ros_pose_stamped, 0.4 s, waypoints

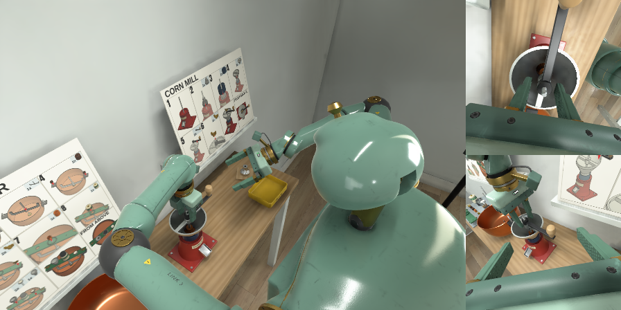R 455 -152 297, 54 70 -47, 79 -61 0, 110. L 504 20 210, 1 0 -100, -99 -11 -1, 40. Base. Camera 32 344 954, 49 -57 -66, -76 -65 0
right_pose: {position: {x: 0.4547, y: -0.1521, z: 0.2969}, orientation: {x: -0.769, y: -0.377, z: -0.463, w: 0.228}}
right_gripper: {position: 0.1100}
left_pose: {position: {x: 0.5041, y: 0.0198, z: 0.2097}, orientation: {x: -0.745, y: 0.667, z: -0.002, w: 0.001}}
left_gripper: {position: 0.0398}
base: {forward: 0.0000, left: 0.0000, turn_left: 0.000}

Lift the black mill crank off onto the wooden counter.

right_pose: {position: {x: 0.4546, y: -0.1519, z: 0.2968}, orientation: {x: -0.769, y: -0.377, z: -0.463, w: 0.228}}
left_pose: {position: {x: 0.5024, y: 0.0203, z: 0.2104}, orientation: {x: -0.745, y: 0.667, z: -0.002, w: 0.001}}
left_gripper: {position: 0.0000}
base: {forward: -0.0001, left: 0.0001, turn_left: 0.000}
